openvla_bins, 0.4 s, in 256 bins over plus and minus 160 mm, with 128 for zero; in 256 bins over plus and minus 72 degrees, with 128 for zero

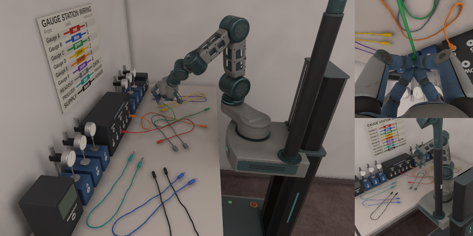R -95 -102 1259, -43 41 81, -89 -35 -30, 4, tips 0 -14 154, 16 0 155, 0 9 151, -9 0 152. Base. Camera 1566, 0 -85 -52

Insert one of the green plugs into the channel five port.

72 173 110 128 86 101 0 128 128 128 128 128 128 128 128 128 128 128 128 128 128 128
